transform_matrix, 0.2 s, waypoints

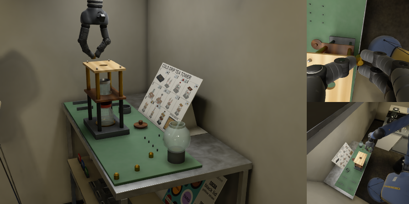R 600 -188 401, -6 -2 -100, -97 -23 6, 4, tips 0 -14 176, 15 14 178, -15 12 177. Base. Camera 482 -1605 643, 24 92 -31, 97 -25 1
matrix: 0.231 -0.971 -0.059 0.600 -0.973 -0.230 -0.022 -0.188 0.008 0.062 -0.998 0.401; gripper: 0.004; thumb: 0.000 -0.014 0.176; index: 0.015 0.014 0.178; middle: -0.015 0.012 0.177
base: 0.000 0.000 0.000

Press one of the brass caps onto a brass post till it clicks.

matrix: 0.180 -0.982 -0.052 0.612 -0.984 -0.180 -0.010 -0.163 0.000 0.053 -0.999 0.396; gripper: 0.000; thumb: 0.000 0.001 0.170; index: 0.015 0.000 0.173; middle: -0.015 0.002 0.173
